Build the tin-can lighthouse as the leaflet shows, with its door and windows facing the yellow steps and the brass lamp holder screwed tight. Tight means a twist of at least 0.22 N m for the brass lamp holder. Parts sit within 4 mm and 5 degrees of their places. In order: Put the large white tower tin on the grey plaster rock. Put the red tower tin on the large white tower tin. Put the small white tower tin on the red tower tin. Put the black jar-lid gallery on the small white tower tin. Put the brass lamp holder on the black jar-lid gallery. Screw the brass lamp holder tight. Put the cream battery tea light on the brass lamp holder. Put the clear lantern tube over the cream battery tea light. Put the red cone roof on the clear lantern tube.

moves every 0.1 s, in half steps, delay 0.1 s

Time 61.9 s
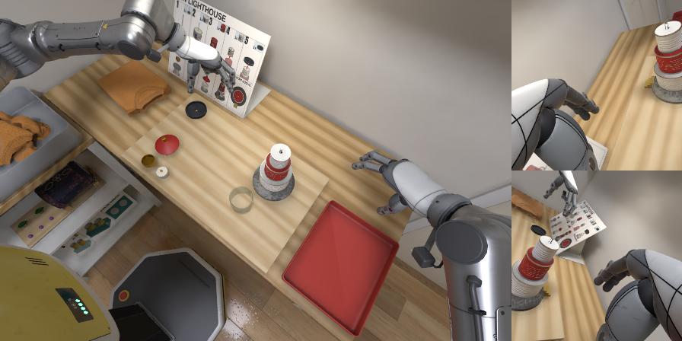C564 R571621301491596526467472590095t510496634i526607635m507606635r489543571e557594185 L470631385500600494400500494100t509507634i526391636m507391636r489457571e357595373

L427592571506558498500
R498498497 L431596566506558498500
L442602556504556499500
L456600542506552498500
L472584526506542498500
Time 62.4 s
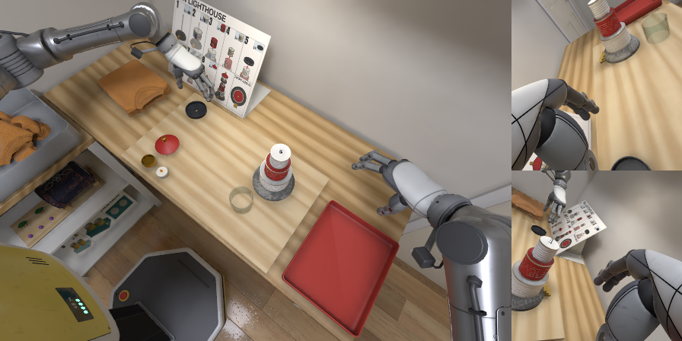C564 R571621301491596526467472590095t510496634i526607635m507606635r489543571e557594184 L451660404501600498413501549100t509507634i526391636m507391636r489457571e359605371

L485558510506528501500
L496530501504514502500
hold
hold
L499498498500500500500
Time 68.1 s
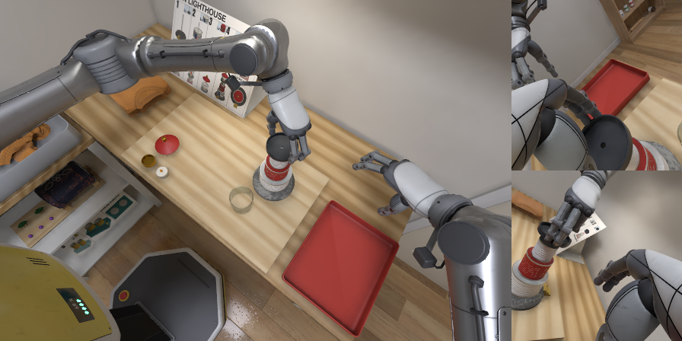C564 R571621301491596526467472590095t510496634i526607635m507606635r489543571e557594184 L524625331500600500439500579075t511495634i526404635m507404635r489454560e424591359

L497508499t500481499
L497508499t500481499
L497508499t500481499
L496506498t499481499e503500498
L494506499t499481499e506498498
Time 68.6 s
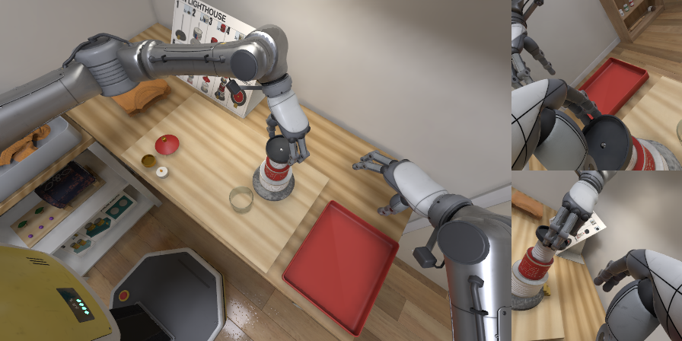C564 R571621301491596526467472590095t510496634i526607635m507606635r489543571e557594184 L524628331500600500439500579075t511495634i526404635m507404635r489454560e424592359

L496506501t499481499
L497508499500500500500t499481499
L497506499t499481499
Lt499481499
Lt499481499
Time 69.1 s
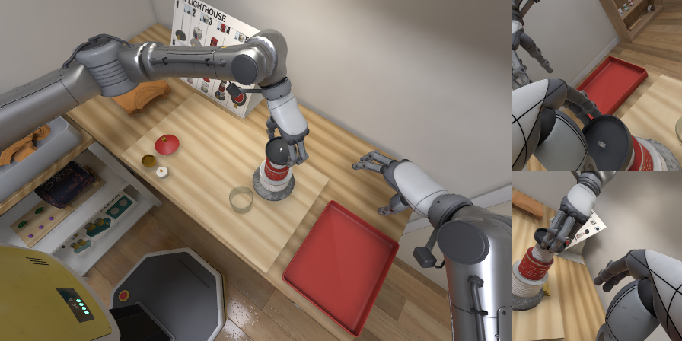C564 R571621300491596526467472590095t510496634i526607635m507606635r489543571e557594184 L524630331500600500439500579075t511495634i526404635m507404635r489454560e424592359

L497502499t499481499
Lt499481499
L497498499t499481499
Lt499481499
Lt499481499
Lt499481499
Lt499481499
Lt499481499
Lt499481500
Lt499481500
Lt499485500i499506500m500508499
Lt500494500i500502500m500503500
Lt500500499i500499500m500499500
Lt500501500
Li500499500m500499500
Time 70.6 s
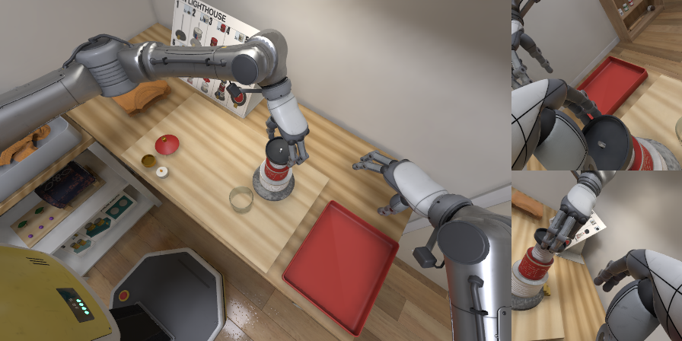C564 R571621301491596526467472590095t510496634i526607635m507606635r489543571e557594184 L524630331500600500439500579078t511497633i526403635m507403635r489454560e424592359

Lt500501500i500499500m500499500
Lt500502500i500497500m500497500
Lt499506500i500494500m500494500r500501503
Lt499504500i499495500m500496500r500501506
Lt500501500i499498500r500501507
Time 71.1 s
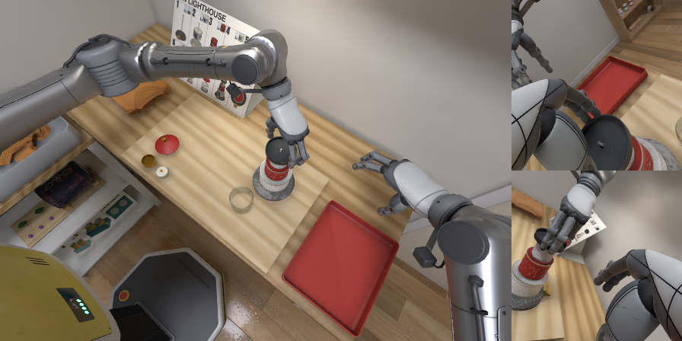C564 R571621301491596526467472590095t510496634i526607635m507606635r489543571e557594184 L524630331500600500439500579089t510503633i526397635m507397635r489455563e424592359

L497496499t500499500i500499500m500499500r500501506
L496488501t499503500i500496500m500496500r500501505
R493496500i500498500m500499500 L494474499t499505500i500495500m500494500
R471496507499496498500t501504500i500495500m500495500 L494450499i500496500r500501502
R444498516497492499500t501507500i500492500m500492500 L491432504499498498500
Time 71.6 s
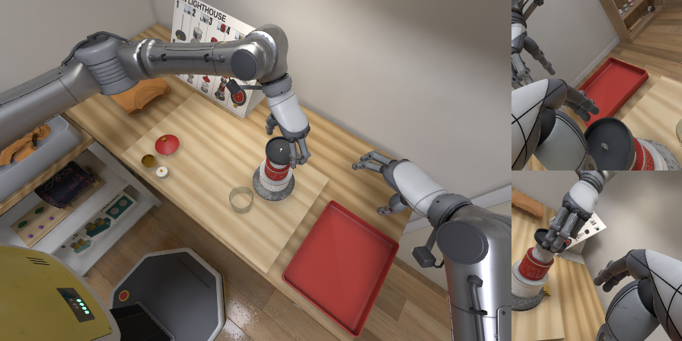C564 R569621301491596526466473590091t510497634i526604635m507605635r489543571e557594185 L523624331500600500439500579098t509506633i526392635m507392635r489456571e424589359

R410498527496488498500t502510500i500490500m500490500 L468440524495492496500
R381496535495484496500t502510500i500489500m500489500 L443460548489486491500
R364496541493482497500t501504500i500495500m500495500 L417484573484478487500
R362496543494482499500t501504500i500497500m500496500 L400500587482472483500e365540550
R364498541496480498500t500501500m500499500 L395508591480470482500
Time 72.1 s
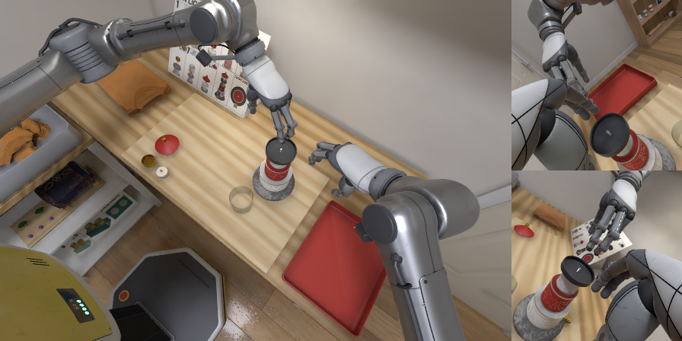C564 R539621311490598519453478586068t512508634i526592635m507592635r489543571e559597195 L508615345511599491427514567099t509507633i526391635m507391635r489457571e402592370

R364498539496480498500t500509500i499495500m499495499r500500499 L395510588482470481500
R366498538496482498500t500501500i500499500m500499500r501500500 L395514588484470480500
R364498539496482498500t500504500i500498500m500498500 L396518589485470478500
R364498539495480496500t500498500i500502500m500502501r500500501 L400524584487472477500
R363500540495480496500m500501500 L406530578488474479500e382538479
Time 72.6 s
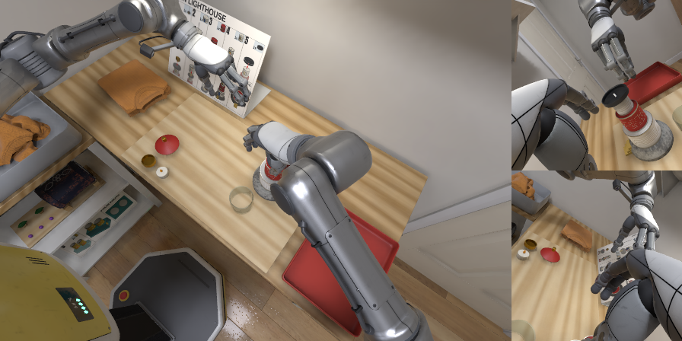C564 R503621321490599513438484577061t512513634i526589635m507590635r490543571e558601220 L482619369534593484418538542099t509507633i526391635m507391635r489457571e363605372

R364504539496482498500 L428526558492480484500
R368512536498482497500 L454518539495486489500
R370522537498480497500 L478510517497492495500
R372532536498480497500
R375544534498482497500
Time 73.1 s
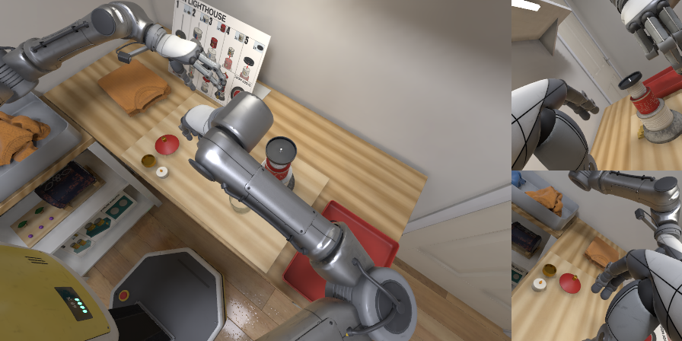C564 R467626332492599507425490565063t512511634i525591635m507591635r489544572e547605252 L471624378544588484417547530099t509507633i526391635m507391635r489457571e348609368

R377554532497482495500
R380560533497482495500
R384566532498482497500
R389572532499482496500
R390576531499482496500
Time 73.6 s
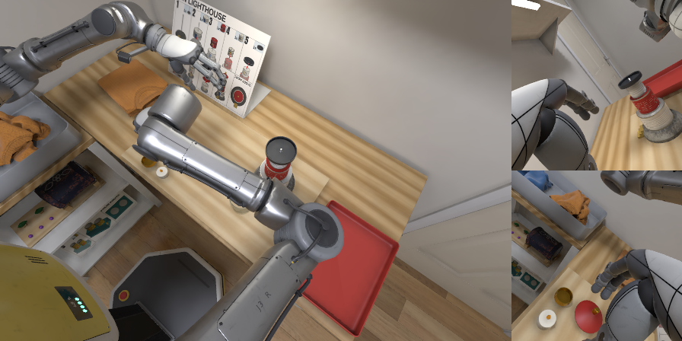C564 R435643341497600501414497551063t512511634i525591635m507591635r489544572e525613275 L471624379544588484417547530099t509507633i526391635m507391635r489457571e348609368

R400584527499480496500
R416592523501482497500
R448580516501486497500
R477560506502490499500
R497534499
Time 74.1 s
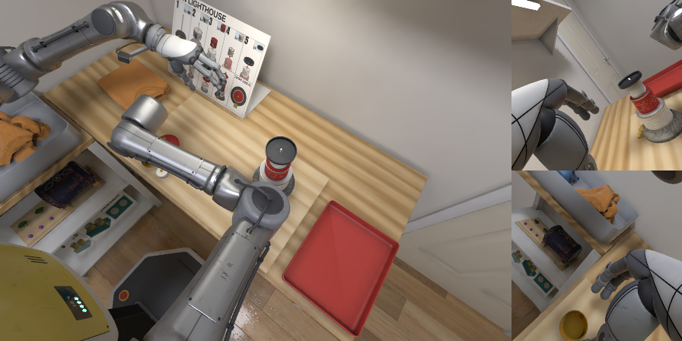C564 R416665347501600499407501538063t512511634i525591635m507591635r489544572e507620284 L471624379544588484417547530099t509507633i526391635m507391635r489457571e348609368

R502512496
hold
R501498497500500500500
hold
hold
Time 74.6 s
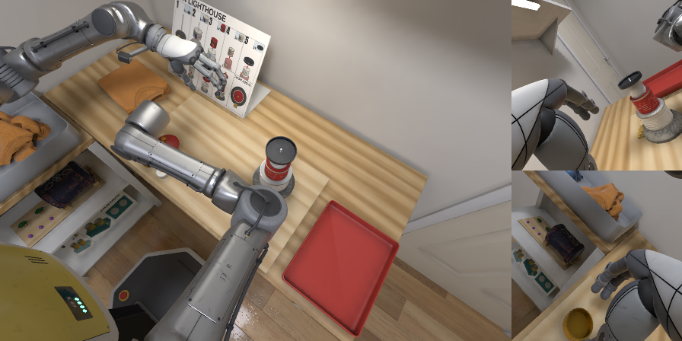C564 R416665347500600500407500538063t512511634i525591635m507591635r489544572e507621284 L471624378544588484417547530099t509507633i526391635m507391635r489457571e348609368

hold
L502498496
R503498498 L504498495
hold
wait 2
R501524497
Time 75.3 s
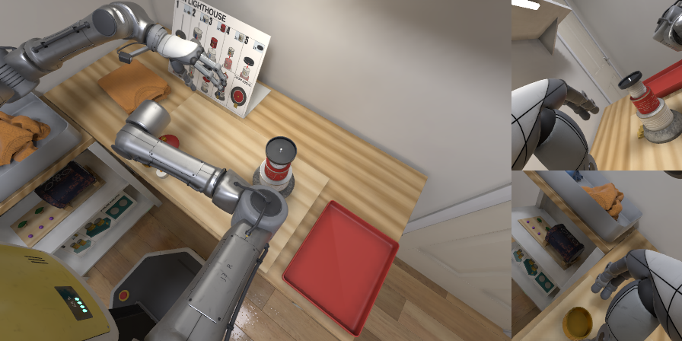C564 R417665347500600500407500538063t512511634i525591635m507591635r489544572e508621284 L471624378544588484417547530099t509507633i526391635m507391635r489457571e349609368

R501548497t500501500i500498500m500498500
R502548496t501505500i500495500m500495500
R499534496t501508500i500492500m500492500
R499518496t502510500i500490500m500490500
Rt502511500i500489500m500489500
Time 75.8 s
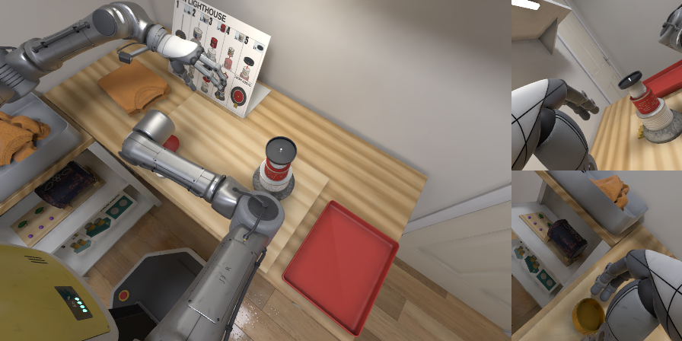C564 R417675347500600499407500538051t513517634i525584635m507584635r489544572e506626281 L471624378544588484417547530099t509507633i526391635m507391635r489457571e349609368

Rt502510500i500489500m500489500
Rt500498500i500499500m500501500
Rt501510498i500496499m500496498r500500498
Rt502522494i499492497m499491496r500500497
Rt503531491i498486496m499486495r500500497
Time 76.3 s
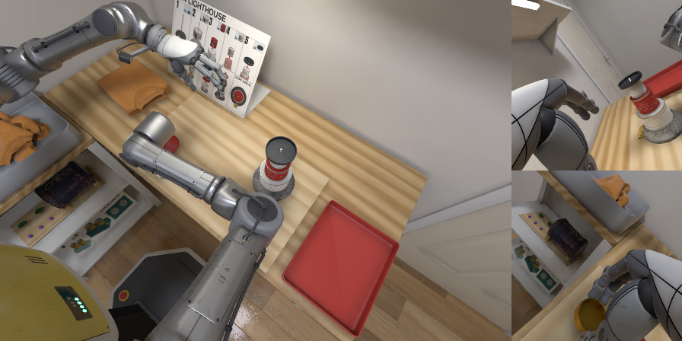C564 R417676347500600500407500538039t514522634i526577636m507578635r489544571e506626281 L471624378544588484417547530099t509507633i526391635m507391635r489457571e349609368

Rt502528492r500500497
R501492497t502529491i498484496m500484495r500500497
R501468497500498500500t502528491r500500497
R505438497500494500500t502528491r500500497
R525406495500488500500t502529491r500501497
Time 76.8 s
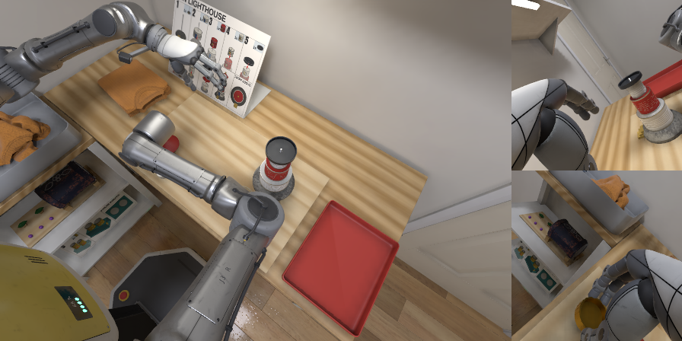C564 R417671346500600500407500537037t514524634i526577635m506577635r489544566e508623283 L471624378544588484417547530099t509507633i526391635m507391635r489457571e349609368

R549384491500480500500t502529492r500501497
R578386486500478500500t502529492r500501497
R601400482500478500500t502529491m500485495
R620416481498478501500t502529491r500501498
R626430480497478499500t502529491
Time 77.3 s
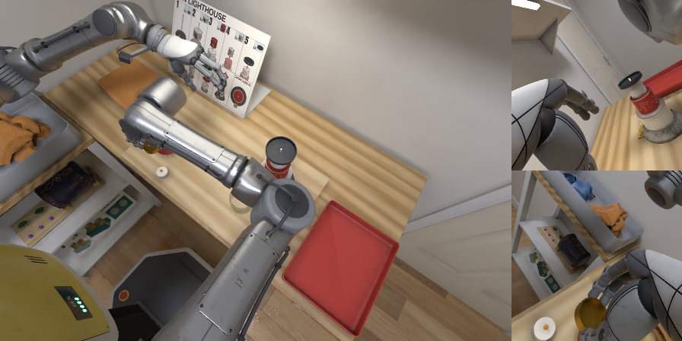C564 R439642343500600501402500518037t514524634i526577635m507577635r489545561e524605279 L471624378544588484417547530099t509507633i526391635m507391635r489457571e349609368

R631436479497480499500t502529492r500502499
R634438480497480499500t502529492
R634440480497480499500t502529491
R634440480497480499500t502529491
R635440479497480499500t502529491
